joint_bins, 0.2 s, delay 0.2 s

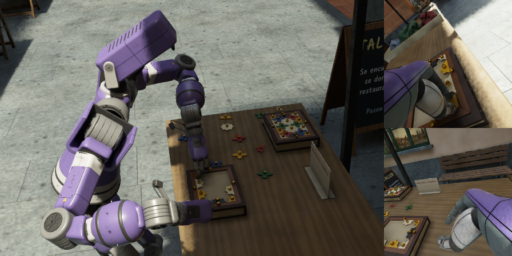R joints 162 125 -128 116 -70 70 -172, 336 -346 212, -5 71 -70, 100 6 0, 15, tips 15 26 124, 15 68 125, 6 44 74, -10 40 66. L joints 94 53 -104 135 53 -43 17, 307 41 68, 0 0 -100, -26 97 0, 1, tips 15 -35 124, 16 -57 126, 6 -45 63, -10 -43 56. Torso joints 471. Base. Camera 438 -1413 1135, -8 85 -51, 100 4 -9

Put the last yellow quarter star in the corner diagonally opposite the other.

128 128 128 128 128 128 128 38 128 128 128 128 128 128 128 128 128 128 128 128 127 129 127 127 128 129 127 0 128 128 128 128 128 128 128 128 128 128 128 128 128 128 128 128
